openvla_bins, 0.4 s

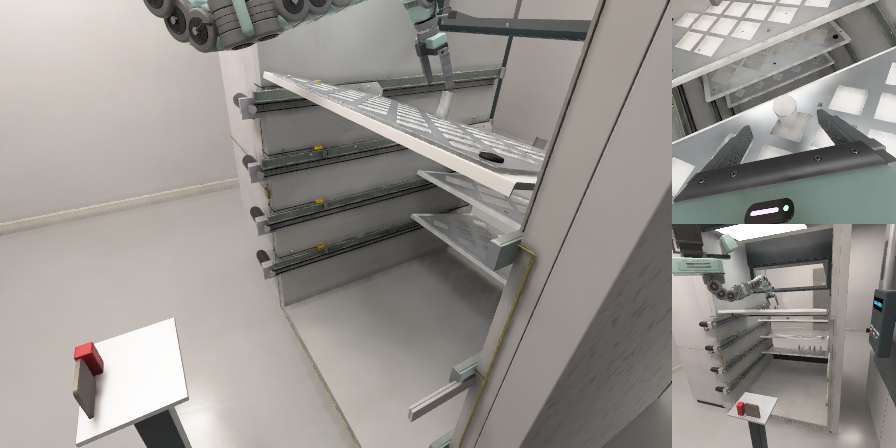R 338 -466 1124, 38 75 54, 29 46 -84, 110. Base. Camera 1555, 0 -85 -53

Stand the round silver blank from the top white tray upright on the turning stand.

152 168 151 129 129 127 167 128 128 128
